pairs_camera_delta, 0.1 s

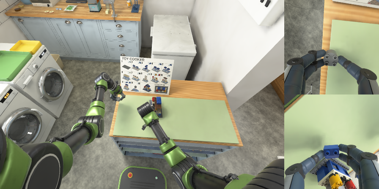R 41 183 921, -15 23 96, -78 -62 3, 28, tips 0 -23 145, 12 22 146, -12 22 147. L -185 34 1009, -1 56 83, 100 6 -3, 24, tips 0 21 145, 12 -21 146, -12 -19 146. Base. Camera 934, 0 -56 -83

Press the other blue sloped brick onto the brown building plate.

R: position x=+5 y=+4 z=-11 rotation rx=+1.9 ry=+0.8 rz=+10.9 grip=-15 thumb thumb_x=+0 thumb_y=+5 thumb_z=-1 index index_x=+0 index_y=-5 index_z=-1 middle middle_x=+0 middle_y=-6 middle_z=-1 | L: position x=+0 y=+0 z=+0 grip=-15 thumb thumb_x=+0 thumb_y=-7 thumb_z=-2 index index_x=+0 index_y=+8 index_z=-2 middle middle_x=+0 middle_y=+6 middle_z=-2 | base forward=+0 left=+0 turn_left=+0.0
